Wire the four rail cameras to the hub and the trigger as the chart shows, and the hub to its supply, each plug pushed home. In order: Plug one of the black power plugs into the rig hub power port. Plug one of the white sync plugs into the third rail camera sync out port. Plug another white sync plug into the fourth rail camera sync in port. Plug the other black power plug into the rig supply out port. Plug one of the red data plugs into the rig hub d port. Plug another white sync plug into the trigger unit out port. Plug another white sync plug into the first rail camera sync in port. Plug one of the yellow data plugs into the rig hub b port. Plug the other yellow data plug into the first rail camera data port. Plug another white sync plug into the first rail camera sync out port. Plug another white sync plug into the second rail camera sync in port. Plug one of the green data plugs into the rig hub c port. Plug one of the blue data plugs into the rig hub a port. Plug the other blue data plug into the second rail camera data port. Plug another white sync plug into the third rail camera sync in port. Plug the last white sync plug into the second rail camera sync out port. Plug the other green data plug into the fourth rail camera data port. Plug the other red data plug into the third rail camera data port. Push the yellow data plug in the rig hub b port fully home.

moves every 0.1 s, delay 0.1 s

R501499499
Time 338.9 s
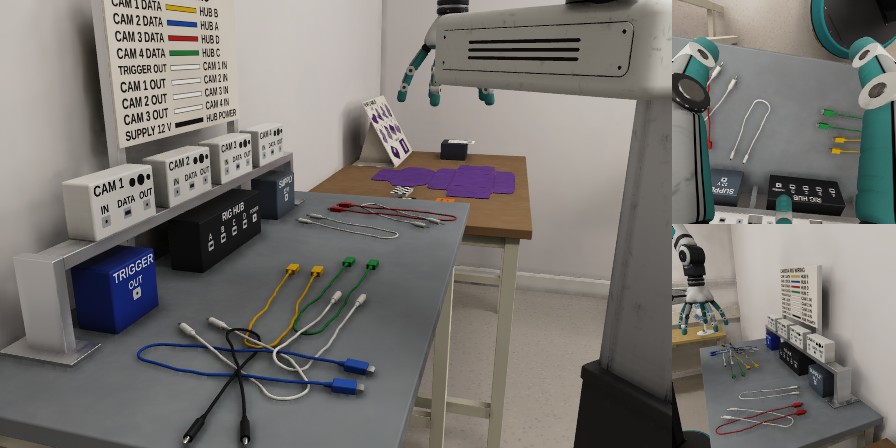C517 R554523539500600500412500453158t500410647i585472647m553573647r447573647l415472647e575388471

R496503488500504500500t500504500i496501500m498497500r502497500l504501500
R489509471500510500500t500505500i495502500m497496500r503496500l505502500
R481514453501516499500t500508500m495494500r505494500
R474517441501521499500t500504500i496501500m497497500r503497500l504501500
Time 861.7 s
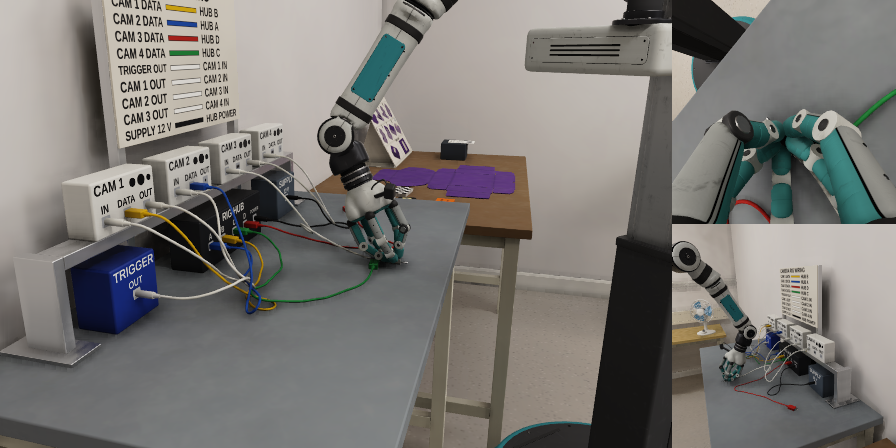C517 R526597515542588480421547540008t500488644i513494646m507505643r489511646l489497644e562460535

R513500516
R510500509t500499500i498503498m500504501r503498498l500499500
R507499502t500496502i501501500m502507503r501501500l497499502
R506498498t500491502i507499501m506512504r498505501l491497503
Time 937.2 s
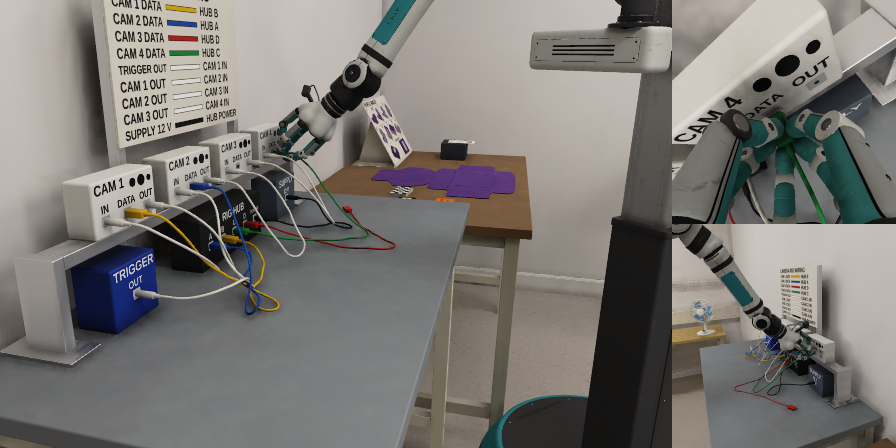C517 R469560595429568521565574480015t500487645i515496646m509514647r491514647l485496646e579438580

R491494504
R491495504
R491495504
R491495504
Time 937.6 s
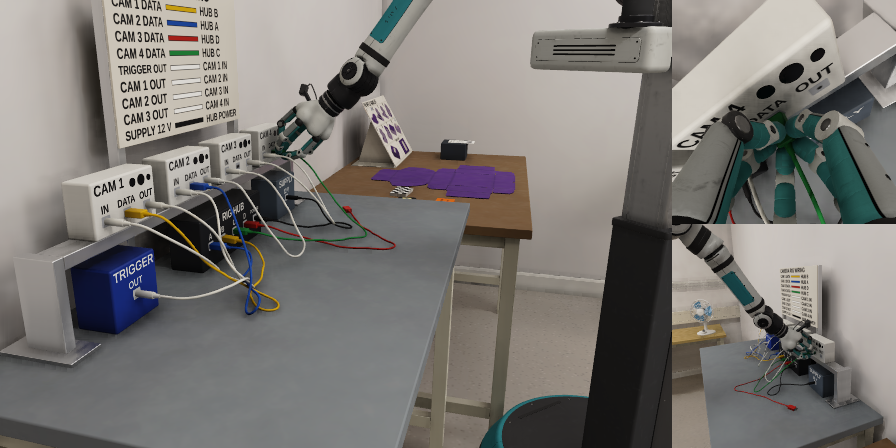C517 R468559595430568520565573480013t500489644i515496646m509514646r492514646l486496646e578439580

R492495504
R494495503
R498496502
R501496501m496492496
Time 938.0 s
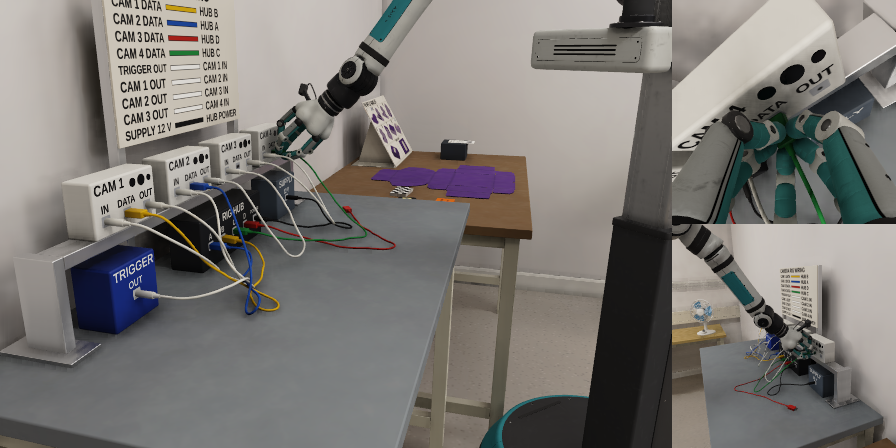C517 R467559595430568520566573480014t500489644i515496646m509514646r492514646l486496646e578439580

R502497501t500498501i496501497m497495497r502494497l504500497
R503496500t500495502i500500499m500499499r500498499l500500499
R504496500t500490502i506498500m504504500r496504500l495498500
R505496500t500494502i503499501m503502501r498502501l498499501
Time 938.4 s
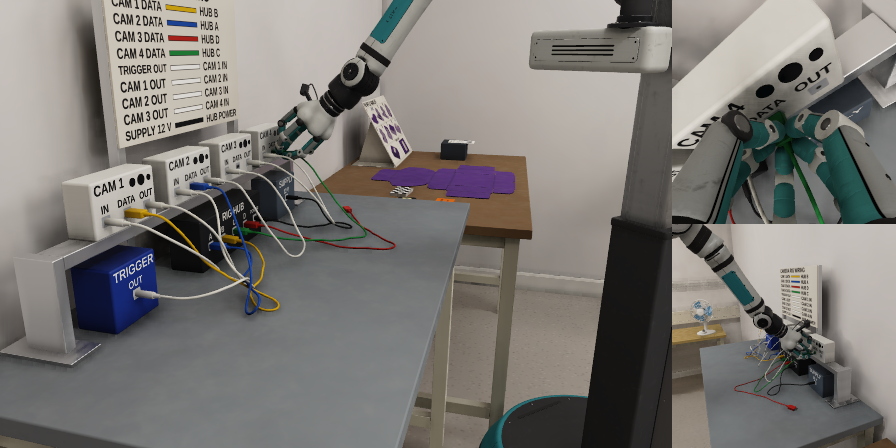C517 R468559595429568521565574480014t500487645i515495646m508513646r491513646l485495646e579438580

R506498499t500494501i506498501m504504501r496505500l495498501
R505498499t500493501i507498501m504506501r496506501l493498501
Rr496505500
Rl495499500
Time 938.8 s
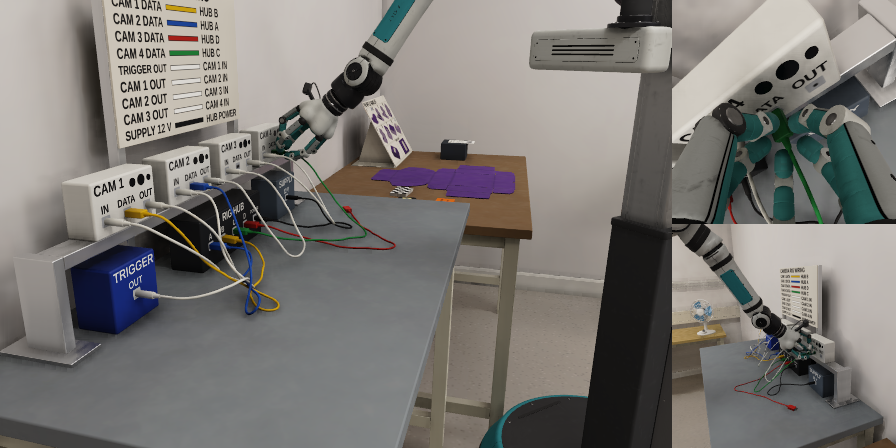C517 R469558595429567521564574480028t500478646i520493646m513517647r487518647l480493647e579437580

R502499499
Rm501501500
R503497500
R507487500
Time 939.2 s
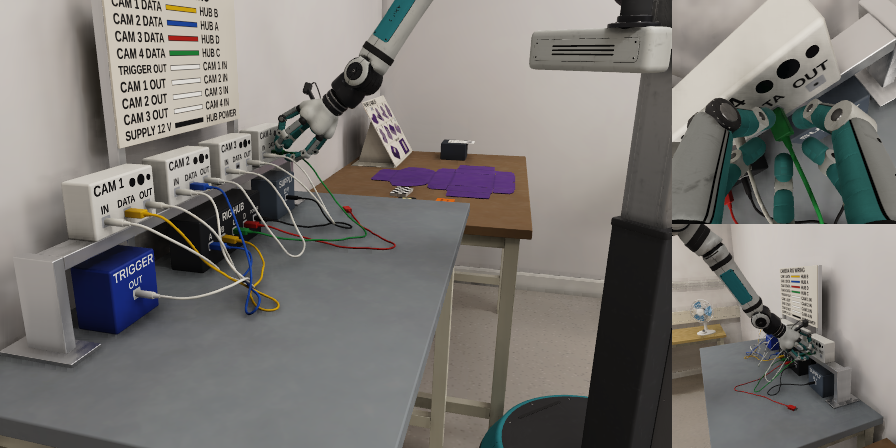C517 R469558595429567521564574480036t500474647i524492647m515521647r485521647l475492647e579437580

R512475501500501499500
R522471501499503497500
R531474503498506495500
R537485510498512494500
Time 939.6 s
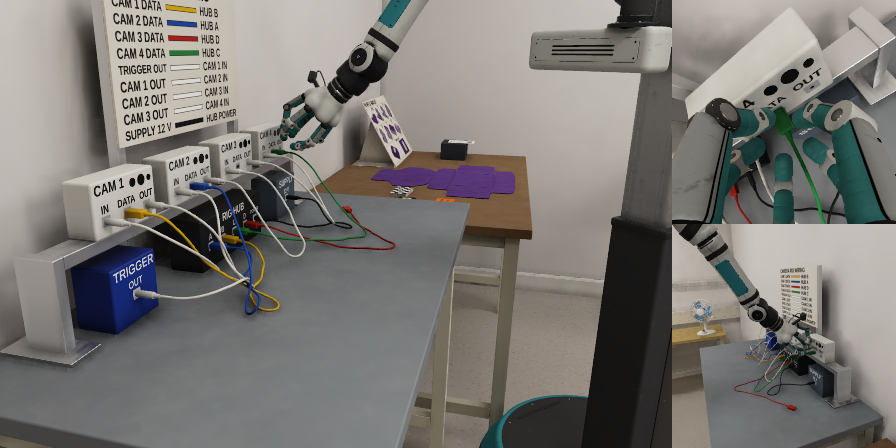C517 R474550595431569522565573479036t500474647i525492647m515521647r485521647l475492647e583428580

R539496517498518494500
R541506522497524494500
R543518531497533495500
R544532534497541496500t500498500i502500500m501501500r499501500l499499500
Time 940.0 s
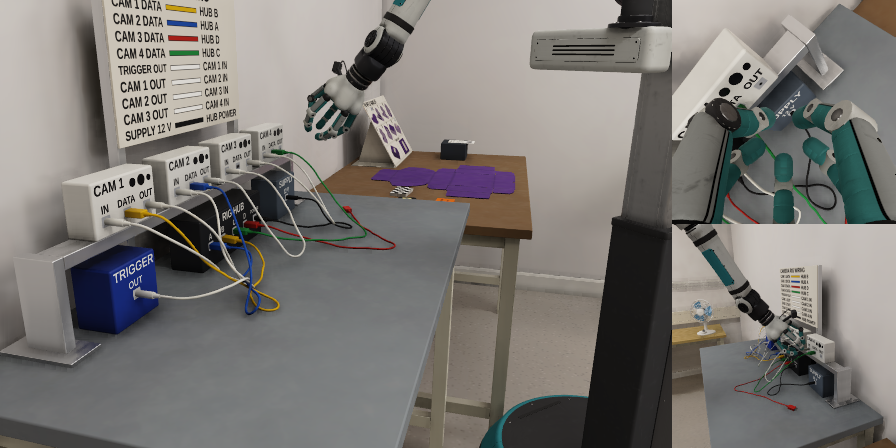C517 R490547602443575534563566460036t500474647i525492647m515521647r484521647l475492647e588419579

R537548521499544498500i502499500r499502500
R527558504501540499500
R515559495503529500500t500496500i504499500m502503500r498504500l496499500
R505550495503518500500t500499500i501500500m501501500r499501500l498500500
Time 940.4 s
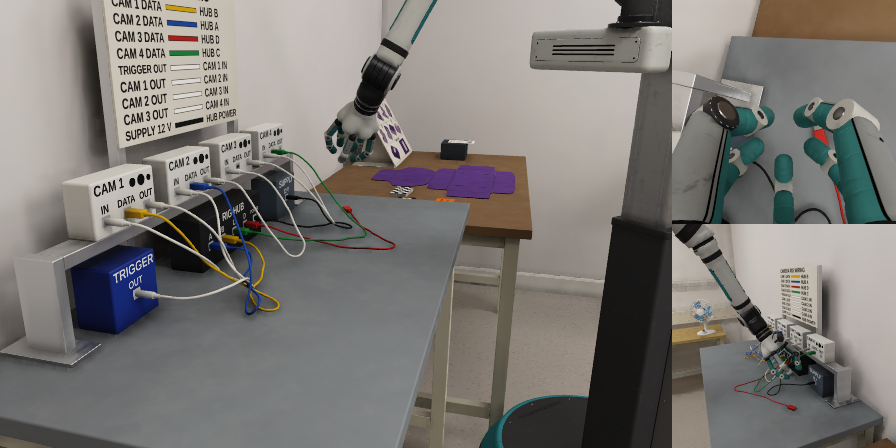C517 R505566612473577557531563429039t500472647i526491647m516522647r484522647l474491647e580433576

R501535499501509500500t500496500i504499500m503504500r498503500l496499500
R500521503t500494500i506498500m504506500r496505500l494498500
R500511503500501501500t500492500i507497500m505506500r495506500l492497500
R500505501l494498500
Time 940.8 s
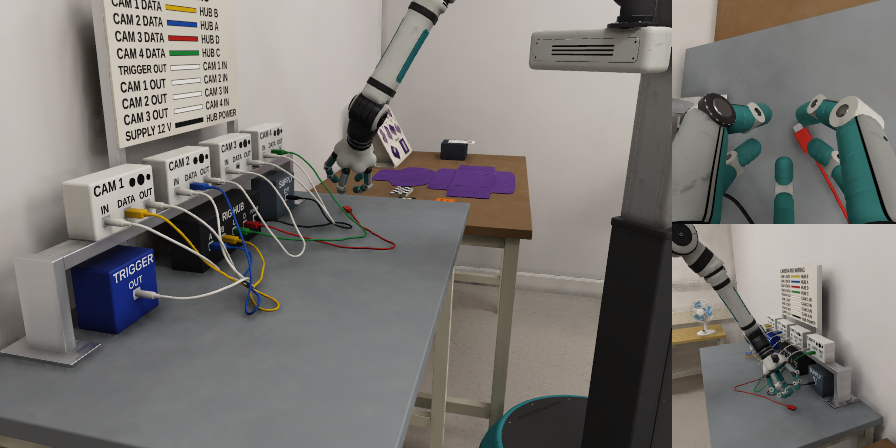C517 R506582611484576563519565426048t500468647i530490647m519526647r481525647l470490647e576451574

R501502500i503499500r498503500
R501499500500500500500
hold
hold
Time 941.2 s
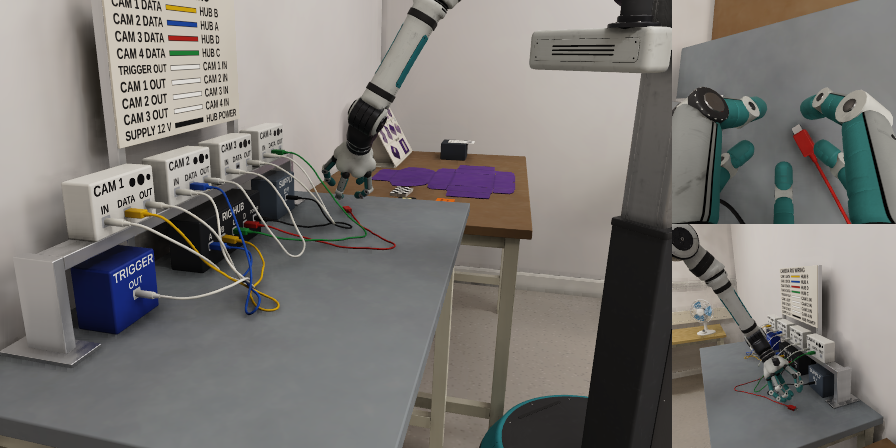C517 R506584612484576563518565426059t500462647i535488647m522530647r478530647l464488647e575453574

R501510500500498500500t500503500i497501500m498498500r502498500l502501500
R500521501500496500500t500503499i496501499m497497499r502497499l504501499
R501524502t500506498i491503497m494493497r505493497l509503497
R500519501500498501500t500503500i498501500m498498500r501498500l502501500
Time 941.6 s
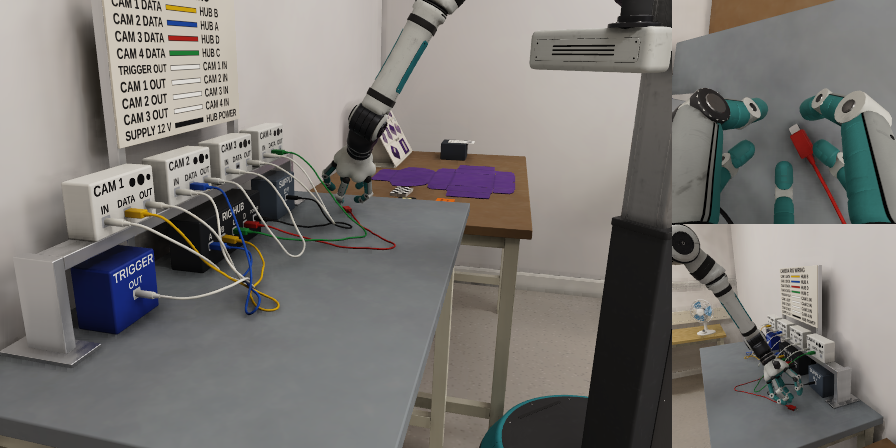C517 R506589612483576563520565427055t500464647i533489647m521529647r479529647l466489647e575457575

R501513499l500500501
R502508498t500501500i498501500m499498500r501498500l502501500
R503505497500500500500t500501500i500500501m500500501r500500501l500500501
R503506496t500504500i496501500m498499501r502499501l503501500
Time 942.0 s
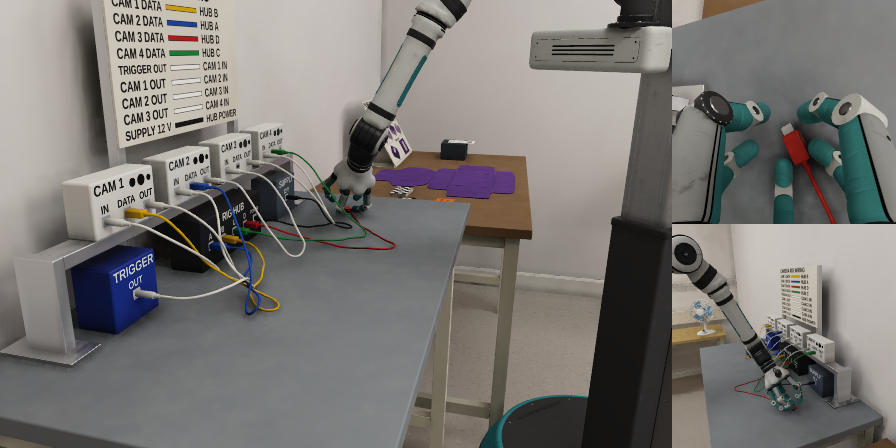C517 R505595612481576562521565427047t500468646i530490646m519524646r481525646l469490646e574463575

R503506496t500507500i494502500m496498501r504499501l505502500
R503506497t500509500i491503500m494497501r506498502l509503500
R503505498t500510500i489503500m493497502r507497502l511503500
R503505499t500511500i489503500m499505502r500506502l511503500
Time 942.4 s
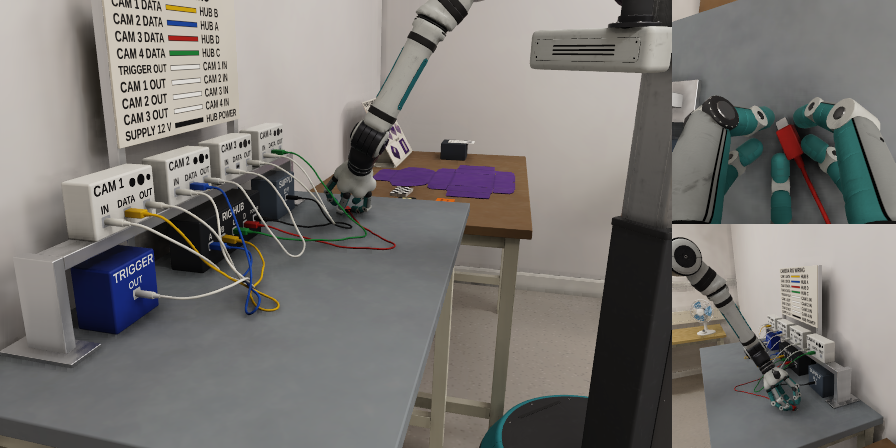C517 R506597611481576562521565427031t500474646i525492647m516515645r484516644l474492646e574464574

R502505500t500500499i498501499m497504501r502504501l501500499
R502505501t500500498i497501497m495501498r505502499l503501497
Rt500500498i497501496m493500498r506500499l503501496
R503502501m493500498
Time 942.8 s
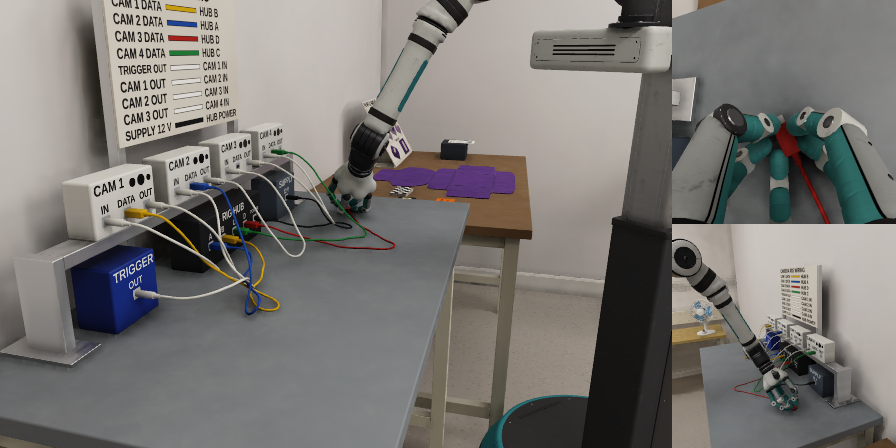C517 R506597610481576562521565427023t500480645i517494646m515512644r485512644l481494645e574465573

R502499501t500501499
R502496501r506502499
R502494501
R502492501
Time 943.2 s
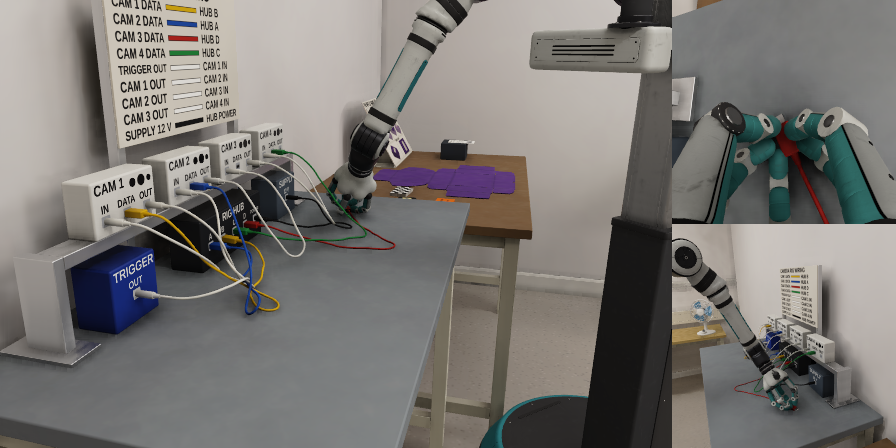C517 R506597610481576562521565427022t500482644i514495643m515511644r485512644l485495643e574464574

R501490500
R501489500r506499498
R503490500
R502490500
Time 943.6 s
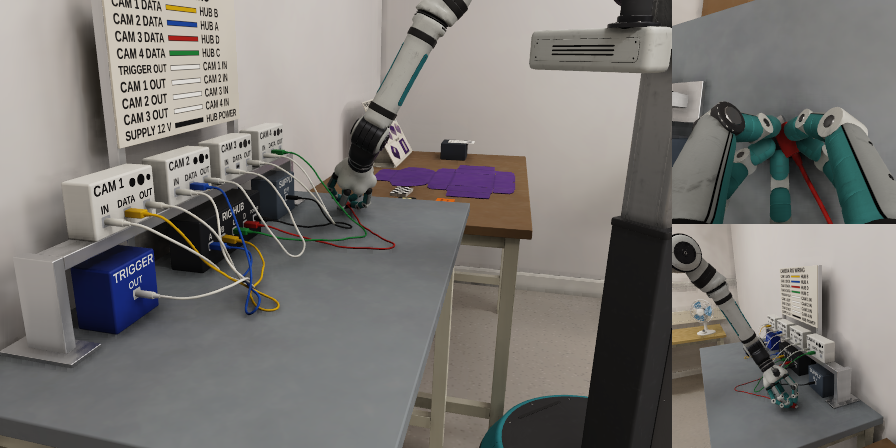C517 R506594611481576562521565427023t500482644i514495643m514512644r485514644l485495643e575461574

R501493499
R501496499
hold
hold
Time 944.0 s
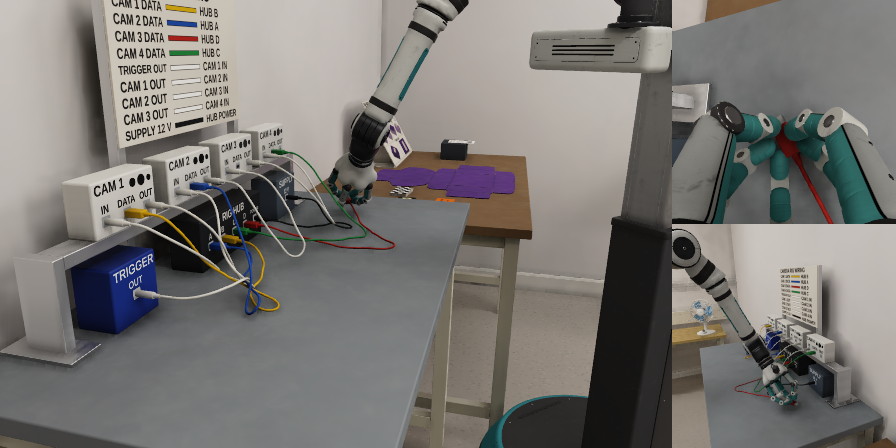C517 R506591610481576562521565427022t500482644i514495643m514512644r485514644l485495643e575459574

hold
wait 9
R508484495501495500500
R516469490502489501500t500504498i495502497m491496496r509495495l505502497
R521459483502484501500t500509495i489504492m487490491r513489491l511504493
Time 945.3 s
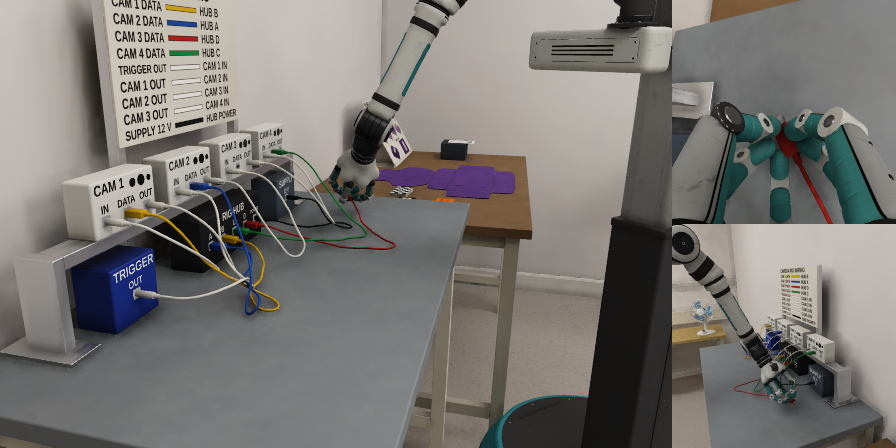C517 R508587609478575562525566429022t500482644i514495643m514512644r485514644l485495643e575456573

R522457478502482501500i489504492r514489490l511504493
R518456471502481502500i492503494
R512459463503480502500r514492492l505501497
R503467453503480501500i493503496l504501498
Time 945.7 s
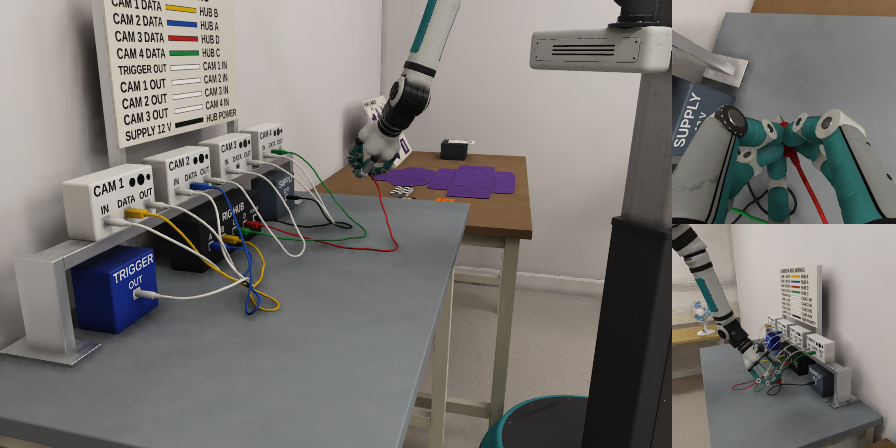C517 R515569598460573556541569440015t500488640i510496640m513509642r484510643l492498638e581433569

R495476445502481501500
R489483441502482502500
R485486441502483502500
R483487444501483502500
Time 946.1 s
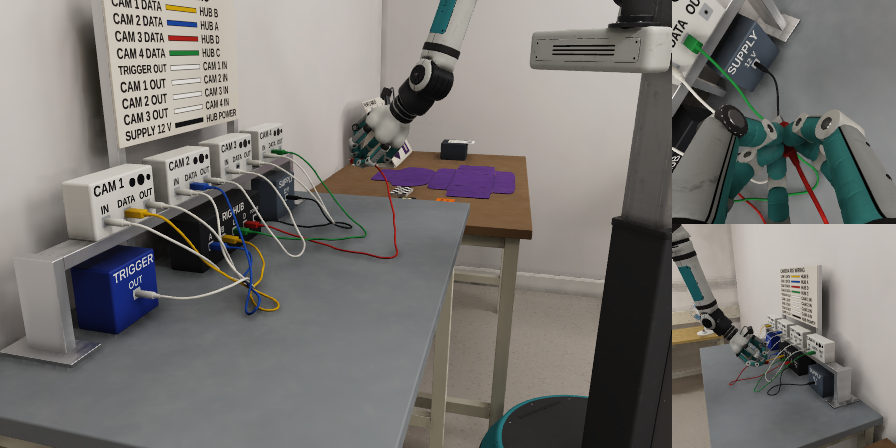C517 R512559574444570545554572456015t500488640i509497640m513509642r484510643l492498638e587423558

R481488447501483503500
R474490452501484503500
R465493458501486503500
R454497471501489504500
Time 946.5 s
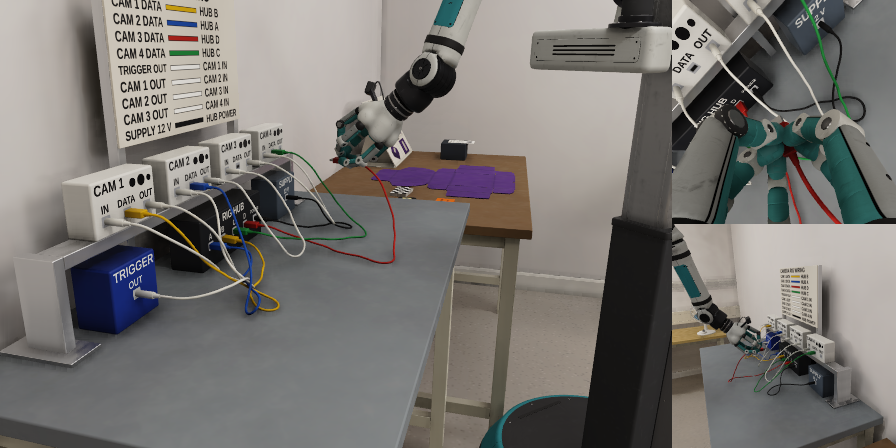C517 R501555551432567532560575472015t500488640i509497640m513508642r484510643l492498638e590423550

R446501484501492504500
R445503496501494504500
R447503503500495504500
R451502508500497503500
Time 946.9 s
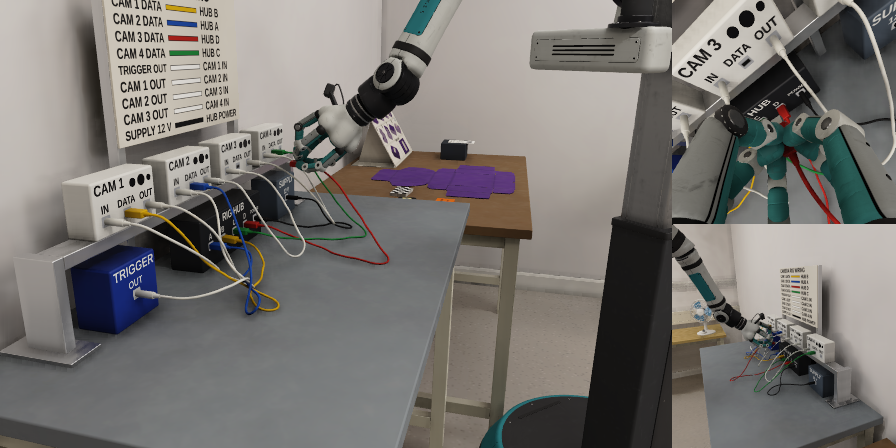C517 R478556544426562525559578480015t500488640i509497640m513509642r484510643l492498638e585434549

R456502511500498502500
R467501511500498501500
R479501509
R488499506
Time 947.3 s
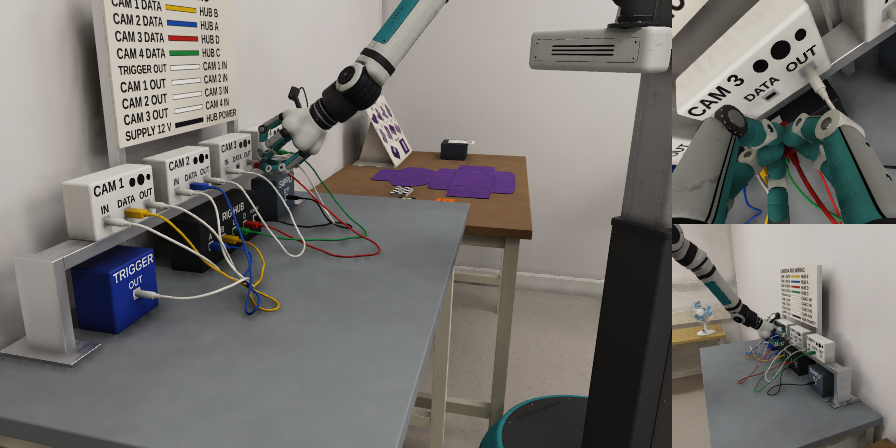C517 R461557548424561523558579483015t500488640i509497640m513509642r484510643l492498638e580446553

R494499503
R498499502
hold
hold
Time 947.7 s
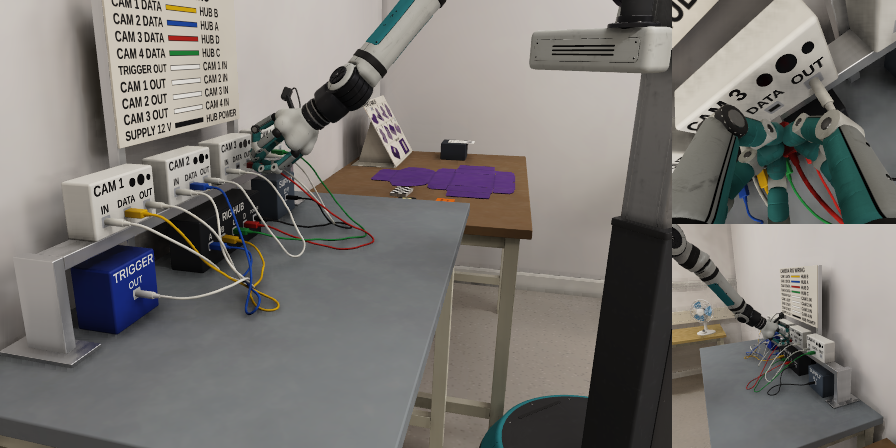C517 R458557549424561523558579482015t500488640i509497640m513509642r484510643l492498638e579450554

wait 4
R501499501
hold
hold
hold
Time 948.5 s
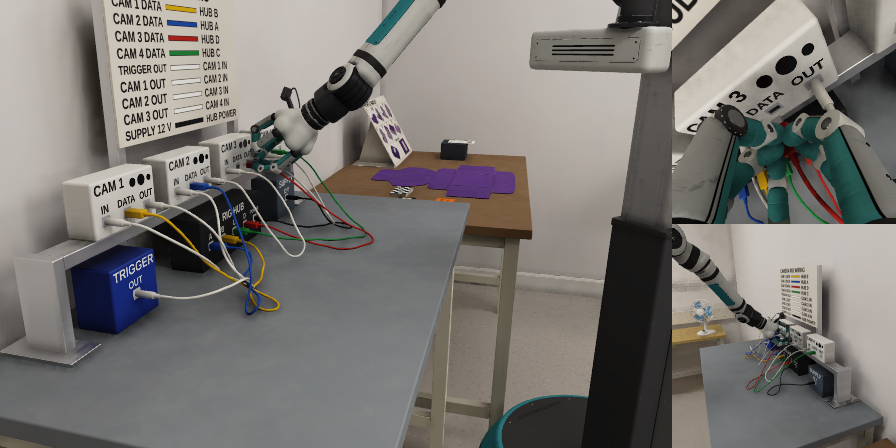C517 R458557549424561523558579482015t500488640i509497640m513509642r484510643l492498638e579450555

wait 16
R500501502499500497500
R497502502498500495500
R495501502498500495500
R496500502499500496500
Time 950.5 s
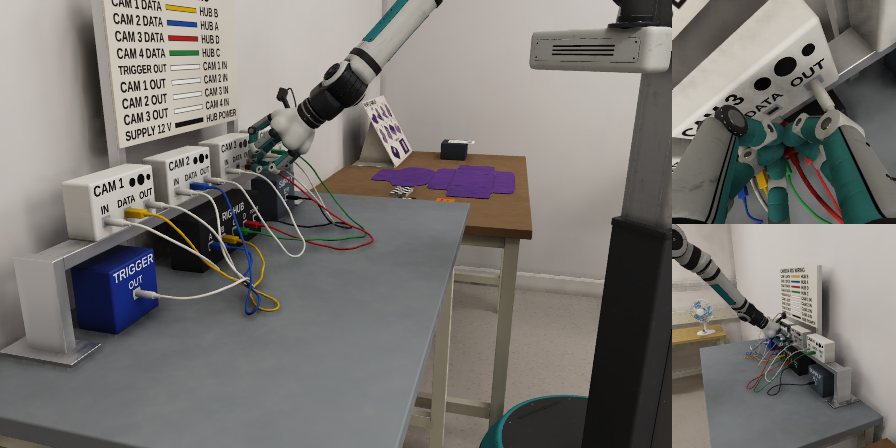C517 R456558549427565522562576481015t500488640i509497640m513509642r484510643l492498638e578451555

R499500502
R500499501500500499500
hold
hold
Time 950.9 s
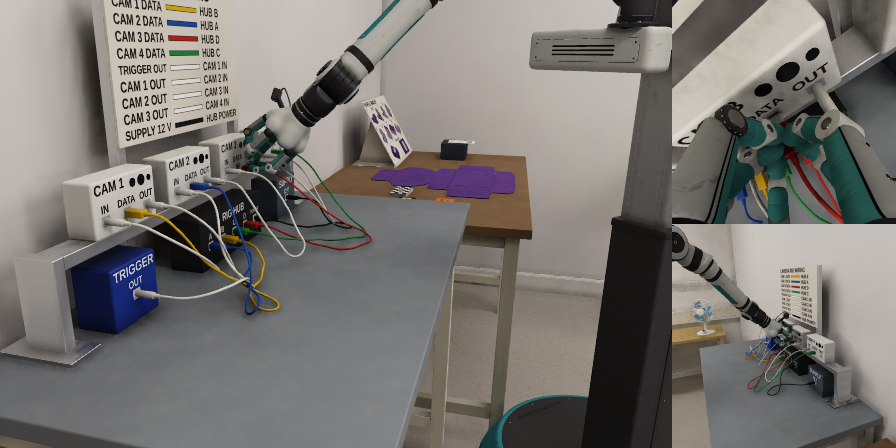C517 R455558550429567521564574481015t500488640i509497640m513509642r484510643l492498638e578453556

hold
R502499500
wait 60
R502498501
R502497501
hold
R502497500
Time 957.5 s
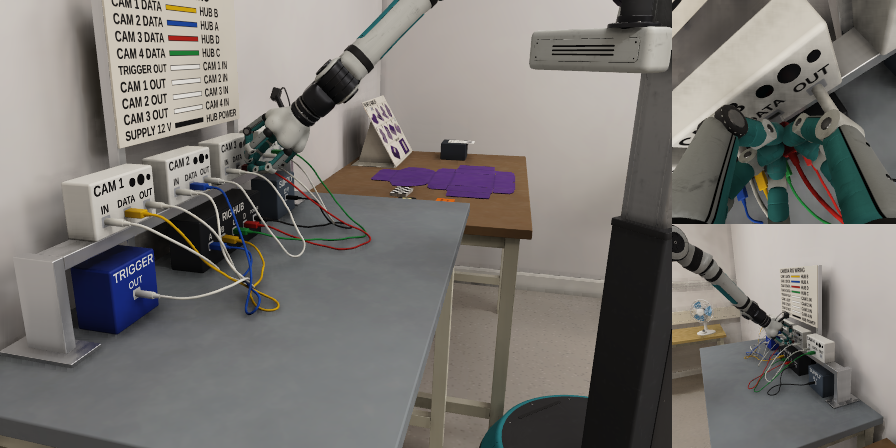C517 R455558550429567521564574481015t500488640i509497640m513509642r484510643l492498638e578453556

R501498500
R500498501
R500499502
R500499501
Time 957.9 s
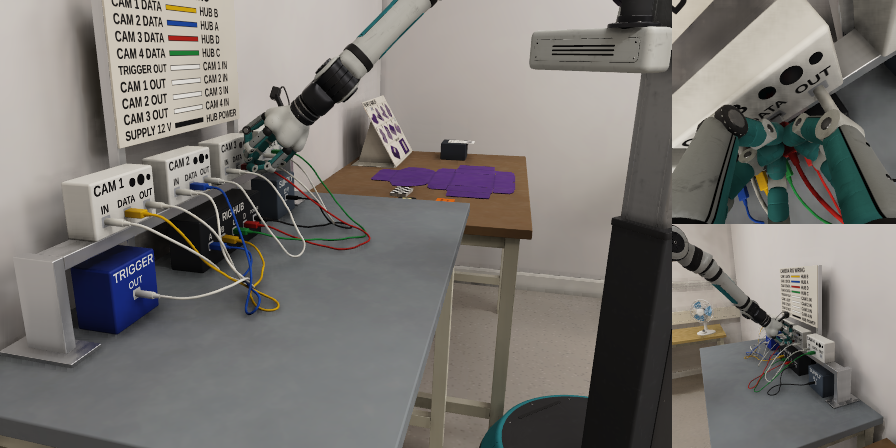C517 R454558550429567521564574481015t500488640i509497640m513509642r484510643l492498638e578453556

R500499501
hold
hold
hold
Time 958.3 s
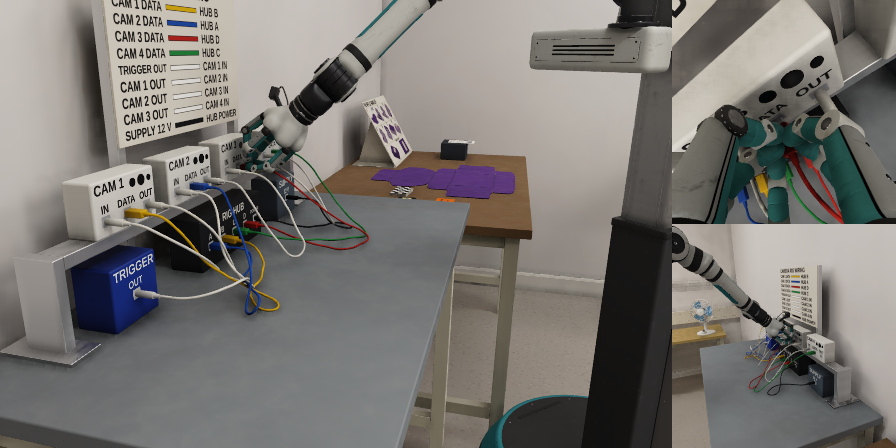C517 R454558550429567521564574481015t500488640i509497640m513509642r484510643l493498638e578453556

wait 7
R500499500
R498499500
R498499501
R497500501
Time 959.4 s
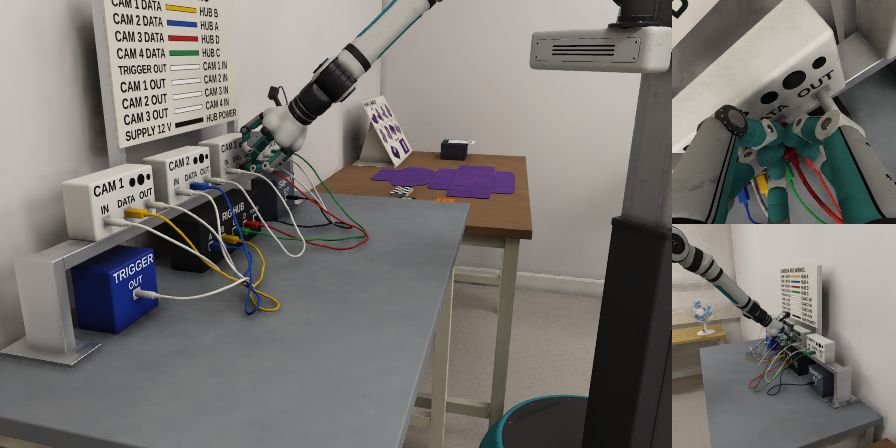C517 R453558550429567521564574481015t500488640i509497640m513509642r484510643l493498638e578454556

R496500502
R497500502t500500501i496501497m490495494r512495494l500499500
R498498502t500501500i495502497m490494494r513494494l501500500
Rt500502499i494502496m490492493r512493493l502500499
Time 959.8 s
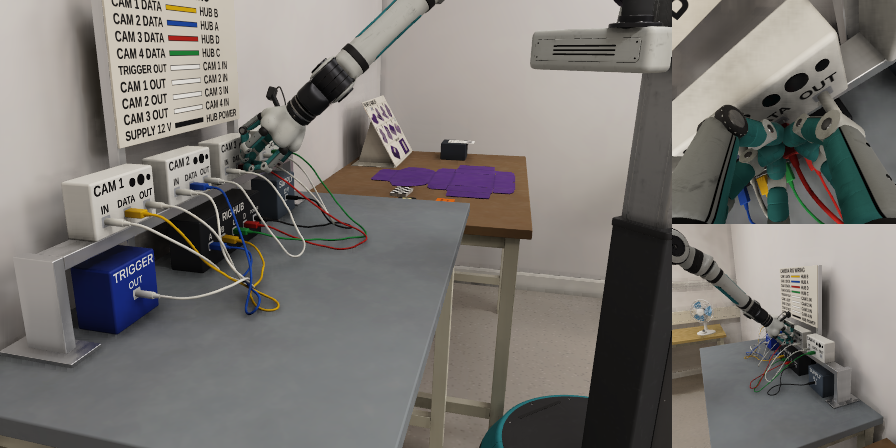C517 R453558550429567521564574481015t500488641i509497640m513509642r484510643l493498638e577456556

R500497501t500499500i498500499m493496496r510496496l498499501
R502497501t500493503i507497504m499503501r505503501l491497505
R504498500t500485506i516495507m504511504r499511504l482494508
R506500500t500486505i517495506m506513504r498513504l483494507
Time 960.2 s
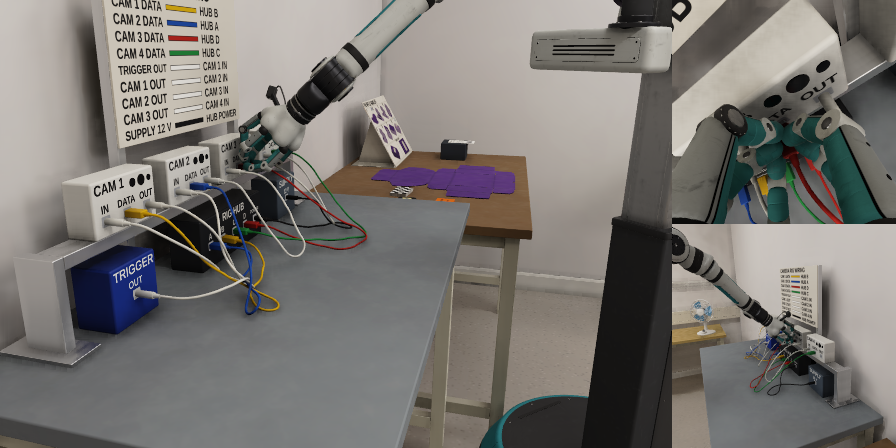C517 R453557550429567521564574481018t500485642i510496640m514510643r484510643l490497640e578455556

R508502499m504513503r497512503l488496504
R509503498t500494501i506498501m501509501r499509501
R507503498499500500500m499503500r500503500
R506502499t500499500m499500500r501500500
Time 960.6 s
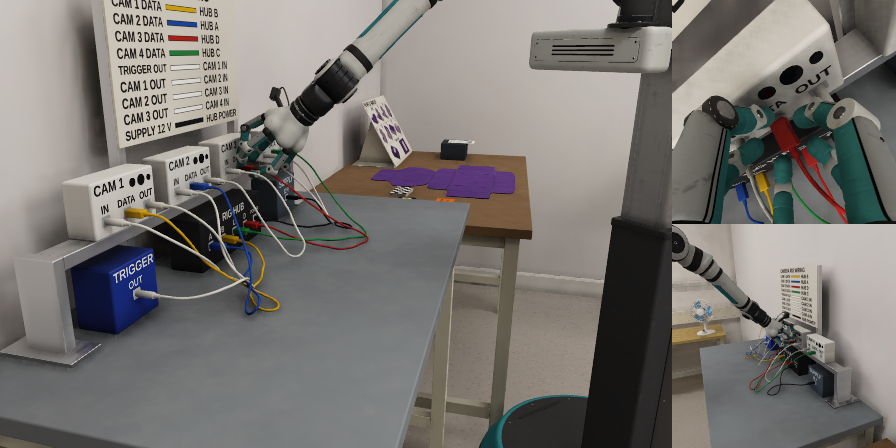C517 R455558550429567521564574481043t500472647i526491646m518524647r482524647l474491647e578453556

R504500500m499498500
hold
Rr500499500
hold
Rt500502500i499501500m499498500r501498500l502501500
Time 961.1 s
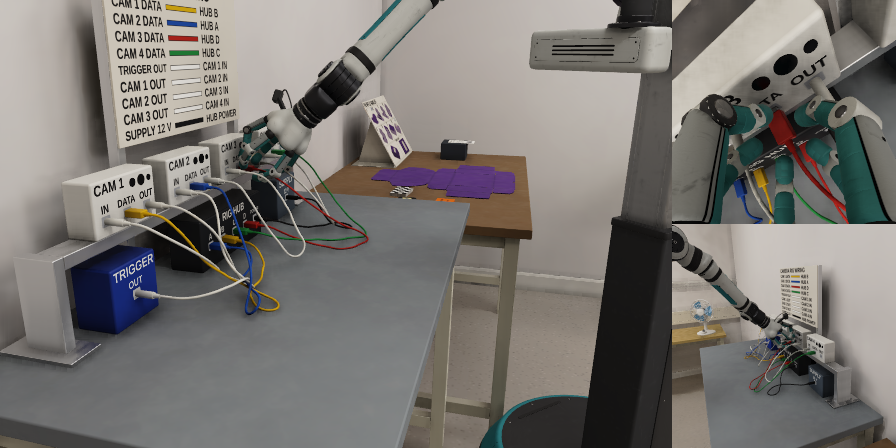C517 R456559549429567521564574480043t500471647i527491647m517523647r483524647l473491647e578453556

R503499500t500505500i495502500m497496500r503495500l505502500
R503498499t500508500i492503500m496495500r504494500l506502500
R502498499t500510500i490503500m495493500r505492500l508503500
R501499500t500508500m496494500r504495500l505502500
R500500501t500505500i495502500m497495500r504495500l505502500
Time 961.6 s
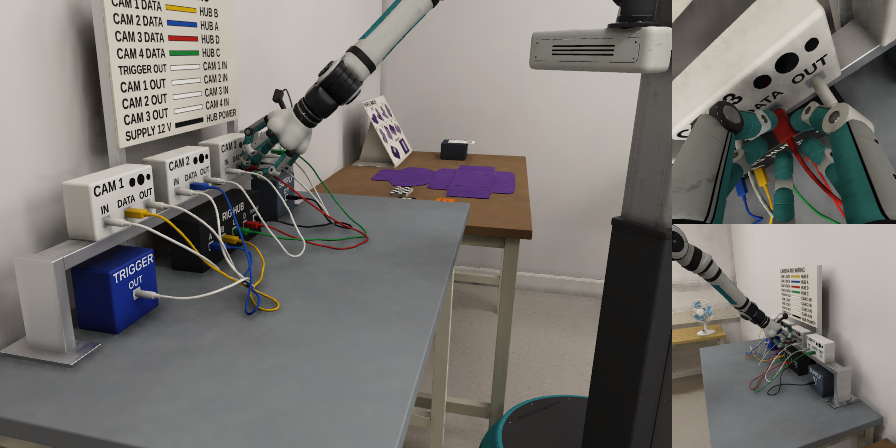C517 R456559549429567521564574480029t500478647i521493647m513519647r487518647l478493647e578452556

R499498502t500504500i496501500m496495500r504495500l506502500
R498497502t500503498i495501497m497496497r503495497l505501497
R497496501t500504497i493502495m495494495r505493495l507502495
R494495502t500501500i498500500m498497499r502497499l501500500
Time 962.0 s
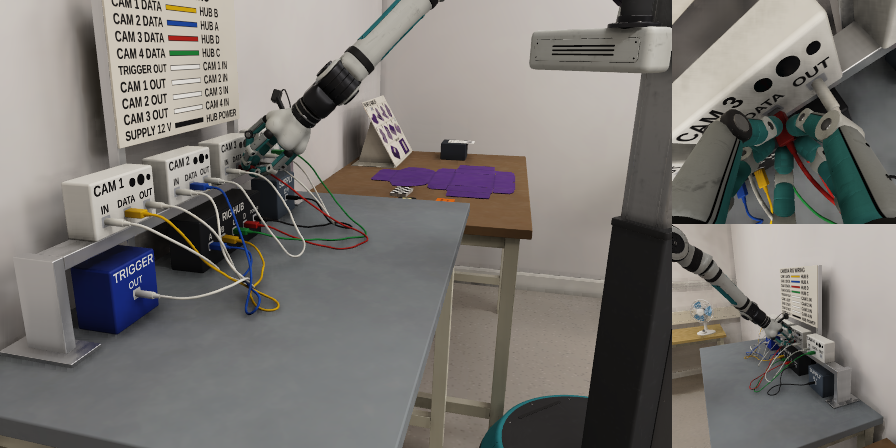C517 R455559549429568521565574480018t500485646i516495647m510515648r490514648l485495647e578453556

R492494503
R491495504t500499502m499495500
R492497504m498492499r503494498
R492497503m498490497r503492497
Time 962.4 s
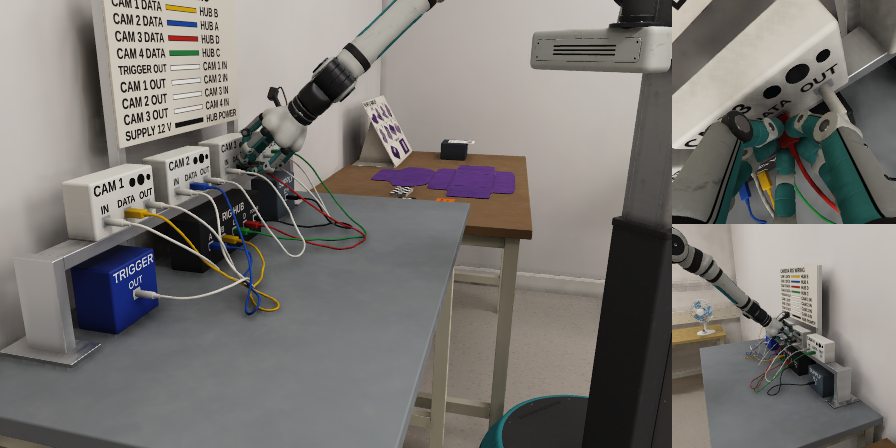C517 R454558549430568521565573480021t500486646i514495647m510518649r490517649l486495646e578455556

R492497504m497488496r503491496
R493497504m496487495r503489496
R495496503m496486495r503489495
R498496502i500501500m495485494r503488495
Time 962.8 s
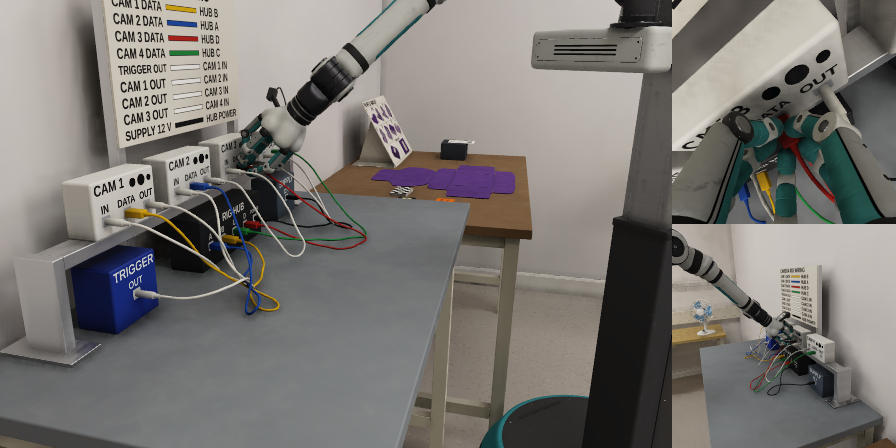C517 R453558549430569521566573480021t500486647i514495647m511518649r491517649l486495647e577456556

R501497502t500498500i502501500m496486494r502489495l499500500
R502497502t500495500i506500500m498490494r500493495l496499500
R502497501t500499500i502501499m497489493r503492495l499500500
R502496501t500497500i505500499m499493494r501497496l497499500
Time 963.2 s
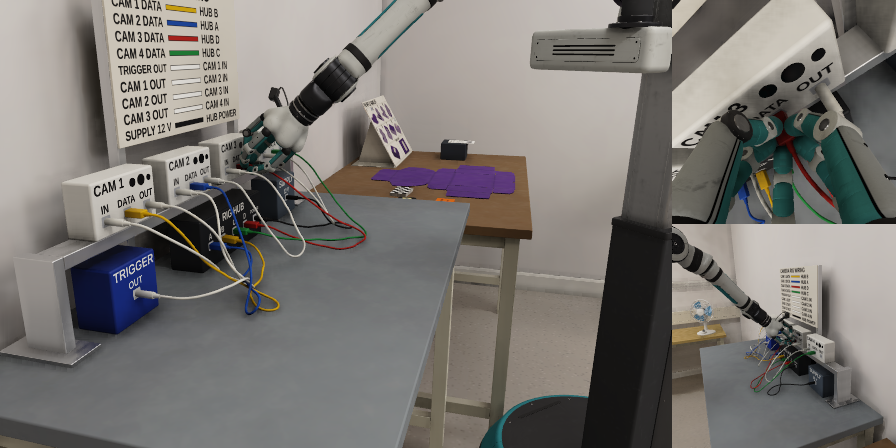C517 R454558550430568521565573480016t500484647i516494647m510513647r489512647l485495647e578454556

R503496500t500499500i501500500
R503496500t500495500i504498500m502500497r498503499l495498500
R504498499t500493500i506497501m504505499r496508500l493497500
Rm504507499r495510501l493498500
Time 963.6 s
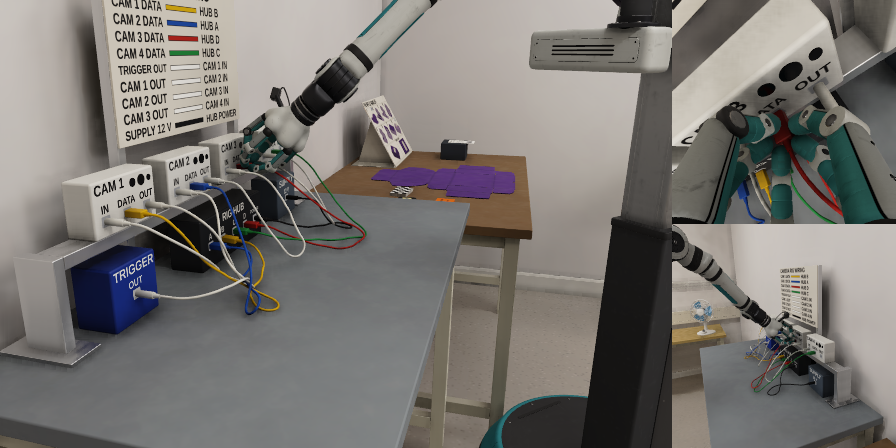C517 R455558550429568521564574480017t500481647i519494646m511510644r490510643l482494646e578453556

Rt500496500m504510503r496509503
Rm502508504
hold
Rt500502500i497501500l501500500
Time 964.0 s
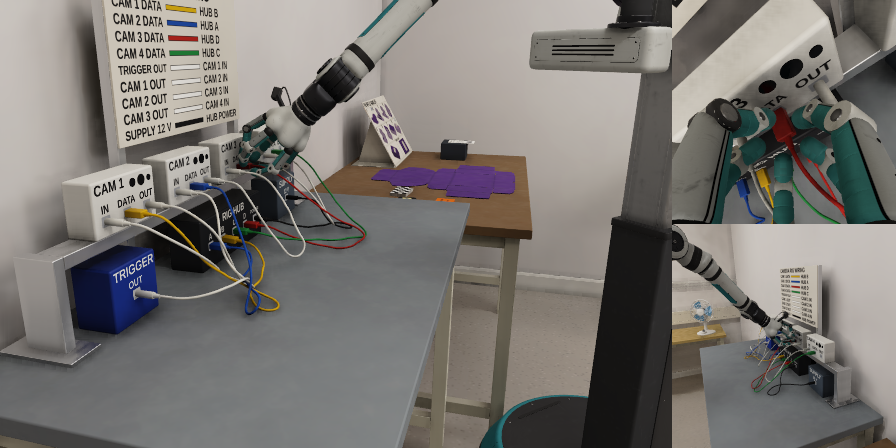C517 R455558549429567521564574480034t500474647i524492647m515519645r485520646l475492646e578452556

R501499501t500505500i494502500m498498501r502498501l505501500
Rt500507500m496495500r504496501l506502500
R500499501i494502499m494492500r505493500l508503500
R500499501t500505500i494502500m497495500r503495500l505502500
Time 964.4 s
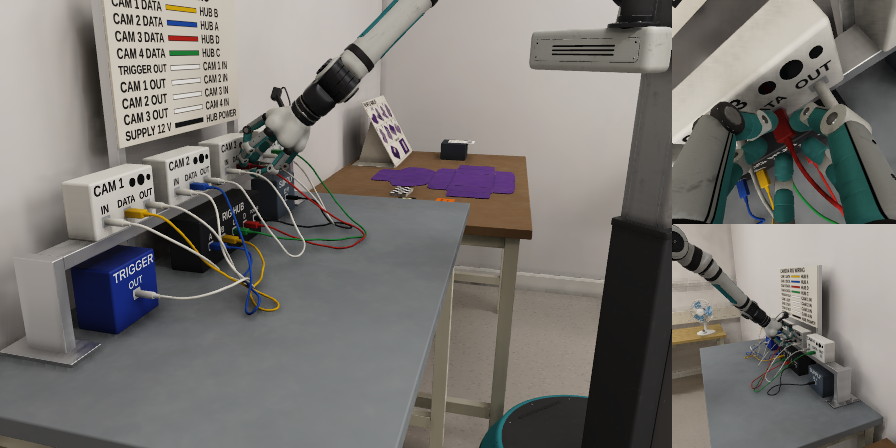C517 R455558549429567521564574480030t500479647i520493647m514519647r486520647l478493647e578452556

R500499501t500505500i495502500m497495500r504495500l505502500
R500499501t500503499i496501498m498497498r502497498l503501498
R498499501t500505497i493502495m495493495r505493495l507502496
R496498502t500501500i498501499m498497499r502497499l502500500
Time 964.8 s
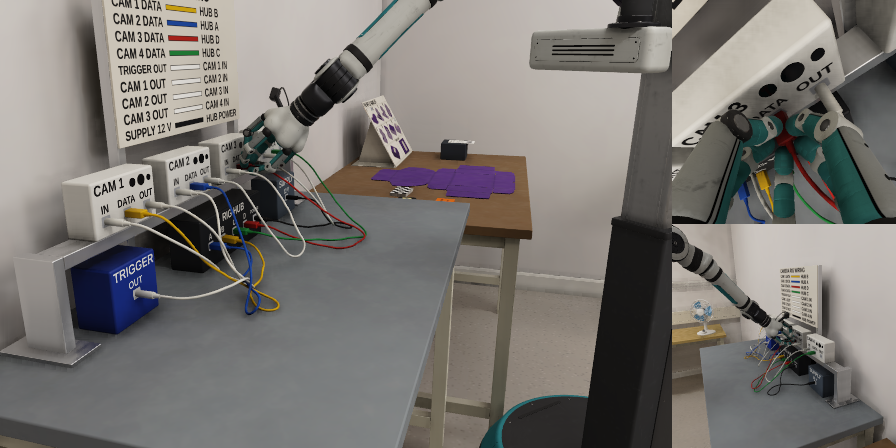C517 R454558549429567521564574480018t500485647i515495647m510514647r490514647l484495646e578453556

R495498503
R494497503i499500501m499496500
R492498503m499494499r501495500
R491498504m498492498r501494499
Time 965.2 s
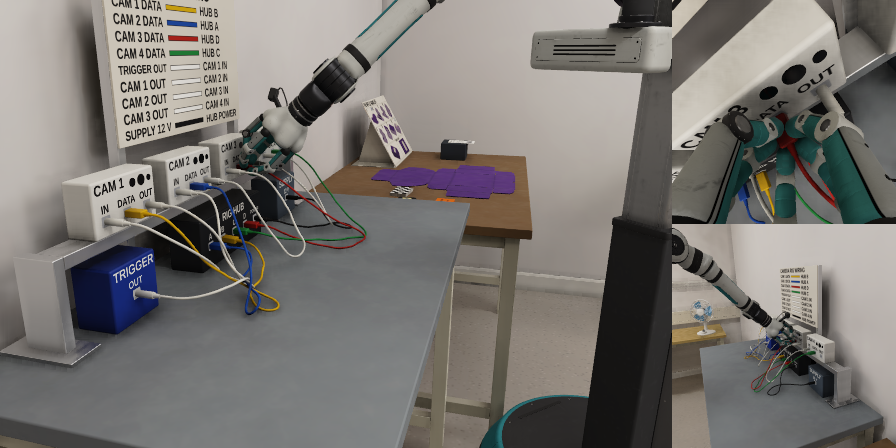C517 R454558550430568521565573480018t500486647i515496647m510517648r491516647l486495646e578455556

R491498504i498500500m498491497r501493499
R490498504m497489496r501491498
R491498504m497488496
R492498503i498500499m496487495r500489497
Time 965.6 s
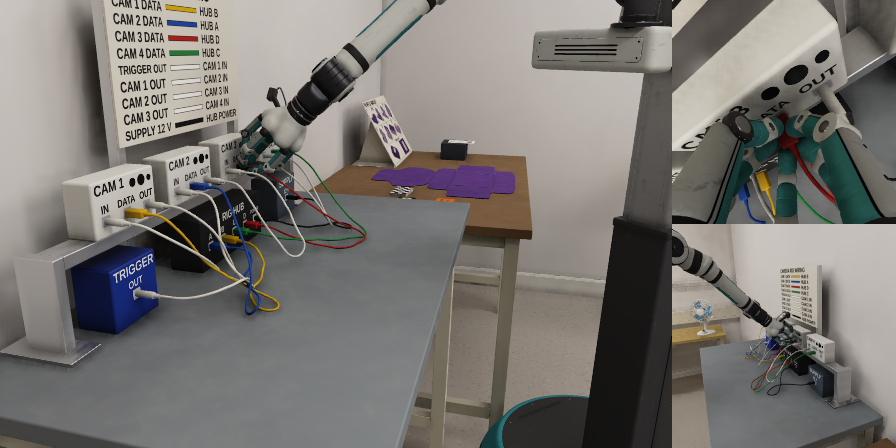C517 R453559549430569521566573480020t500486647i514496647m510518649r492517648l486495646e577456556

R496499502m496486494
R500499500t500498500i499500499r499489496l499500500
R501498500t500495500i503500499m499490494r497493496l495499500
R501497500t500499500i501502499m497489494r498492496l499500500
